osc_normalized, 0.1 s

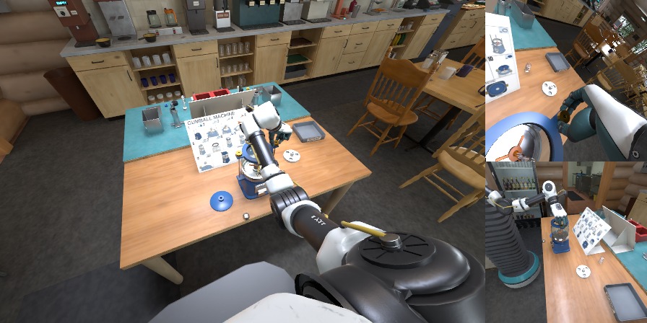R 555 -426 288, 0 0 -100, 31 -95 -1, 18, tips 16 30 124, 23 64 125, 6 63 124, -10 41 58, -21 40 53. Base. Head -25 48. Camera 64 -36 839, 61 -28 -74, -42 -91 0

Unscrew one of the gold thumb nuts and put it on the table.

[-0.002, -0.001, 0.003, 0.000, 0.006, 0.324, 0.93, 0.000, 0.000, 0.000, 0.000, 0.000, 0.000, 0.000, 0.000, 0.000, 0.000, 0.000, 0.000, 0.000, 0.000, 0.000, 0.000, 0.000, 0.000, 0.000, 0.000]
